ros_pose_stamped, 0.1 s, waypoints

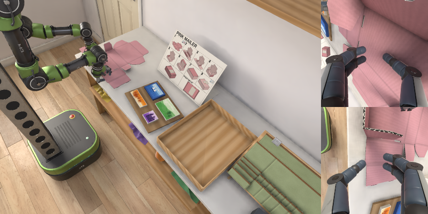R 411 -165 51, 42 26 -87, 87 17 47, 36, tips 0 -27 146, 12 26 147, -12 25 147. L 478 -12 34, 21 -62 -75, -24 71 -66, 35, tips 0 26 145, 12 -26 146, -12 -25 147. Base. Camera 9 -1153 1089, 40 45 -80, 77 -63 4
right_pose: {position: {x: 0.4109, y: -0.1650, z: 0.0509}, orientation: {x: 0.598, y: 0.760, z: 0.241, w: 0.086}}
right_gripper: {position: 0.0359}
right_thumb: {thumb_x: 0.0000, thumb_y: -0.0272, thumb_z: 0.1456}
right_index: {index_x: 0.0115, index_y: 0.0264, index_z: 0.1465}
right_middle: {middle_x: -0.0115, middle_y: 0.0251, middle_z: 0.1468}
left_pose: {position: {x: 0.4778, y: -0.0124, z: 0.0339}, orientation: {x: -0.152, y: 0.924, z: -0.346, w: 0.059}}
left_gripper: {position: 0.0348}
left_thumb: {thumb_x: 0.0000, thumb_y: 0.0263, thumb_z: 0.1452}
left_index: {index_x: 0.0115, index_y: -0.0260, index_z: 0.1462}
left_middle: {middle_x: -0.0115, middle_y: -0.0252, middle_z: 0.1467}
base: {forward: 0.0000, left: 0.0000, turn_left: 0.000}

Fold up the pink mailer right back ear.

right_pose: {position: {x: 0.4422, y: -0.1884, z: 0.0660}, orientation: {x: 0.464, y: 0.842, z: 0.241, w: 0.132}}
right_gripper: {position: 0.0354}
right_thumb: {thumb_x: 0.0000, thumb_y: -0.0275, thumb_z: 0.1457}
right_index: {index_x: 0.0115, index_y: 0.0254, index_z: 0.1462}
right_middle: {middle_x: -0.0115, middle_y: 0.0253, middle_z: 0.1459}
left_pose: {position: {x: 0.4765, y: -0.0106, z: 0.0237}, orientation: {x: -0.160, y: 0.923, z: -0.345, w: 0.058}}
left_gripper: {position: 0.0644}
left_thumb: {thumb_x: 0.0000, thumb_y: 0.0563, thumb_z: 0.1464}
left_index: {index_x: 0.0115, index_y: -0.0259, index_z: 0.1463}
left_middle: {middle_x: -0.0115, middle_y: -0.0260, middle_z: 0.1467}
base: {forward: 0.0007, left: 0.0004, turn_left: 0.000}
